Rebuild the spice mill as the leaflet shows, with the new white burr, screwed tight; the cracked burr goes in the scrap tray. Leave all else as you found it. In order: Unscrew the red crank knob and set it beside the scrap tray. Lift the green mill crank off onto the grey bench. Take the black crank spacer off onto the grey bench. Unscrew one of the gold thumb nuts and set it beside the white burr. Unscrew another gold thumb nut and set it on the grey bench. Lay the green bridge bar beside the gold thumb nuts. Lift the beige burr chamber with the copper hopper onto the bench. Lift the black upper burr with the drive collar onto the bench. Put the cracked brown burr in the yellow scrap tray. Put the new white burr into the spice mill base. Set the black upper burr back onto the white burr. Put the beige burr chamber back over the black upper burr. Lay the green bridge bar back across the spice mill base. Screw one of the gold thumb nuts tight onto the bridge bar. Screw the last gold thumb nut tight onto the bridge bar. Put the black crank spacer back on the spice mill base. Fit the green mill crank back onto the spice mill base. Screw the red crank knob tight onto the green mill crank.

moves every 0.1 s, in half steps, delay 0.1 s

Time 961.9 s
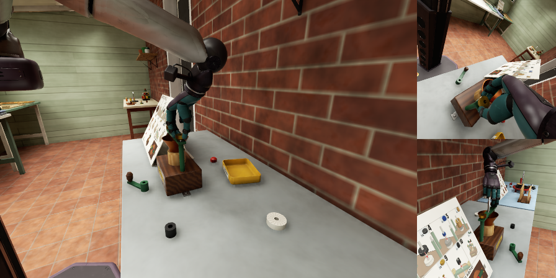C518 R476540390501600501419500558022t516528624i524564625m506564625r491540561l479540555e427454344

R496498499498360499500t501520494l500500498
R498498499498360499500r499501498l500500498
R498498499498360499500t500520494m500492497l500501498
R498498499498358499500e508460534
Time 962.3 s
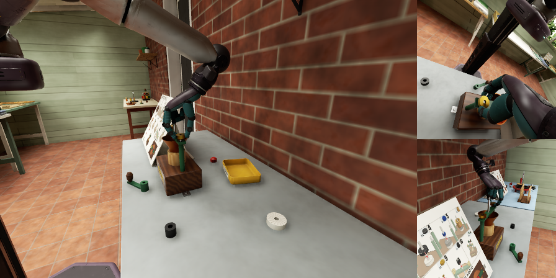C518 R476540390501600501401501483021t516528624i523564625m506563625r491540558l479540553e433452357

R498498499498358499500i499489497r500501499
R498498499498360499500
R497498501498360499500
R497498501498360499500r500501499l500501499e479440481
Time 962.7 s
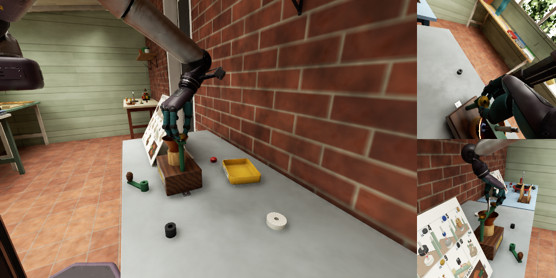C518 R476540390500600501445501417021t515528624i524564625m506564625r490541557l479541551e434445361

R497498501498360499500
R497498501500360500500
R498498499500362500500e457442449
R496500499500362500500
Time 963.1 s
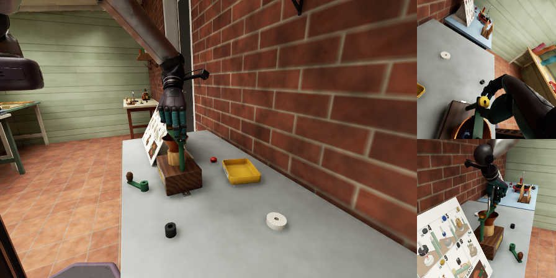C518 R476540390500600500522500403021t514528624i524564625m506564625r490542556l478542551e430435357

R496500501500362500500e442452430
R496500501501360498500
R497500501501360498500e433464427
R496500501501360498500
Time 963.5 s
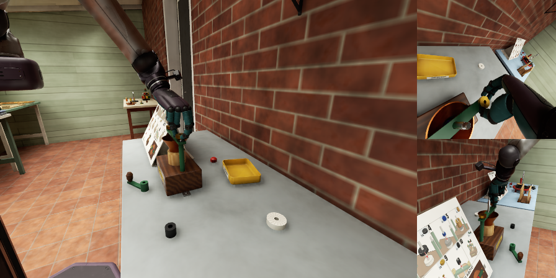C518 R476540390500600500586500448021t514528624i524564625m506563625r490542556l478542551e421426347

R496498499500360500500e445470454
R498498499500360500500
R498500499502360501500
R497498501503362499500t503520494r500501500
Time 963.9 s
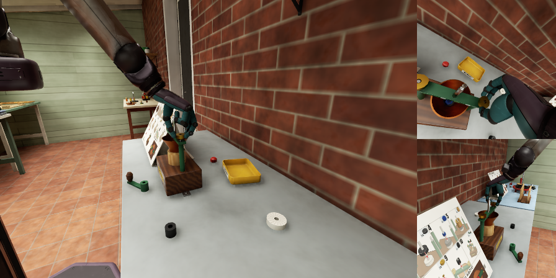C518 R476540390500600499596500526021t514528624i524564625m506564625r490542556l478542551e412420340

R497498501502362501500
R497498501502362501500
R496498501500360500500
R496500501500360500500
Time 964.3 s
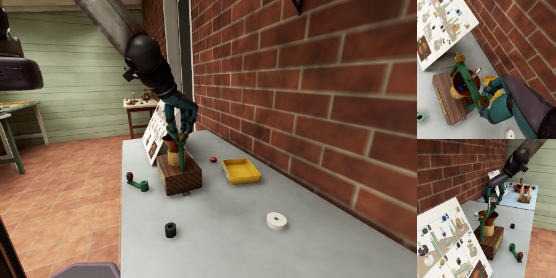C518 R476540390501600500548500588021t514528624i524564625m506563625r490543556l478542551e414419343

R496500501499360502500
R496500499499362502500
R498500499499362502500
R498500499499362502500
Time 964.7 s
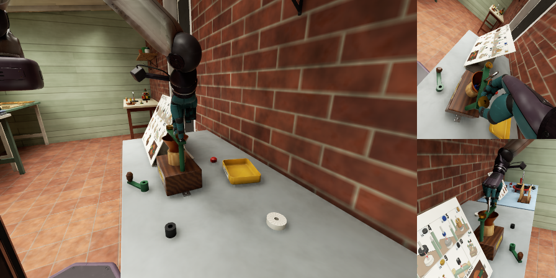C518 R476540390501600500469500595021t514528624i524564625m506563625r490543556l478542551e424429349

R498500499497360501500
R497500501497360501500
R497500501497362501500
R497500501497376501500
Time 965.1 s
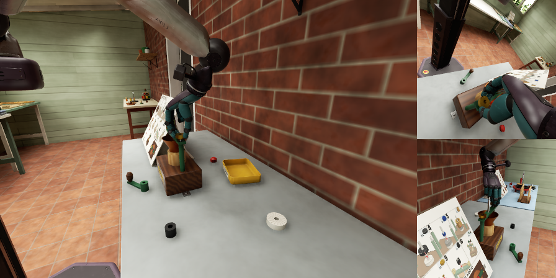C518 R476540390501600501410501543021t514528624i524564625m506563625r490543556l478542551e432437362

R497500501499400502500t504520494
R496500501499420502500e506516508
R496500501499432502500e499548456
R496500501500442500500e495576423
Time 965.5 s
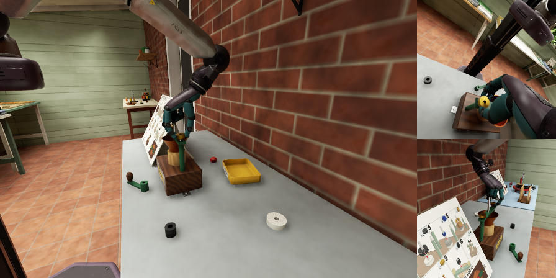C518 R476540390500600500402500481021t515528624i524564625m506563625r490543556l478542551e435438372

R498500499501462498500e494566437
hold
hold
hold
